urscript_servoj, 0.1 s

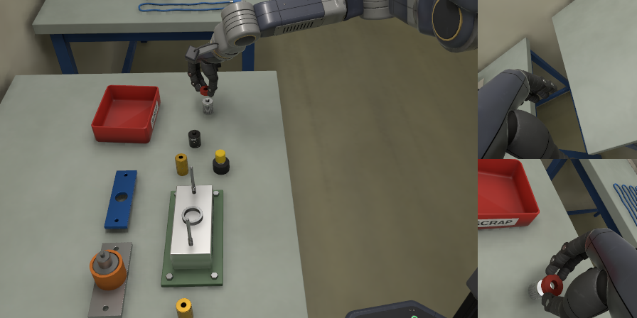R joints 83 69 -93 86 35 -71 71, 462 -544 84, 0 0 -100, 50 -86 0, 20, tips 14 27 124, 24 61 125, 6 64 125, -10 41 57, -21 40 52. L joints 69 61 -48 123 59 -107 25, 413 301 276, 0 0 -100, -100 0 0, 96, tips 15 12 123, 21 -106 124, 4 -106 125, -13 -107 122, -28 -104 102. Torso joints 613. Base. Camera 540 358 760, -12 -69 -71, -98 18 -1
servoj([1.4570, 1.2063, -1.6211, 1.4963, 0.6074, -1.2344, 1.2336]) # right
rq_move(201) # right
set_thumb([0.014, 0.027, 0.124]) # right
set_index([0.024, 0.061, 0.125]) # right
set_middle([0.006, 0.064, 0.125]) # right
set_ring([-0.010, 0.041, 0.057]) # right
set_little([-0.021, 0.040, 0.052]) # right
servoj([1.2049, 1.0613, -0.8369, 2.1431, 1.0234, -1.8684, 0.4424]) # left
rq_move(0) # left
set_thumb([0.015, 0.012, 0.123]) # left
set_index([0.021, -0.106, 0.124]) # left
set_middle([0.004, -0.106, 0.125]) # left
set_ring([-0.013, -0.107, 0.122]) # left
set_little([-0.028, -0.104, 0.102]) # left
set_torso([0.613])
set_base([0.000, 0.000, 0.0000])

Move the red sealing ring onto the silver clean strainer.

servoj([1.4648, 1.2065, -1.6170, 1.4846, 0.6058, -1.2342, 1.2281]) # right
rq_move(239) # right
set_thumb([0.017, 0.041, 0.120]) # right
set_index([0.022, 0.054, 0.123]) # right
set_middle([0.006, 0.058, 0.123]) # right
set_ring([-0.010, 0.042, 0.057]) # right
set_base([0.000, 0.000, 0.0001])
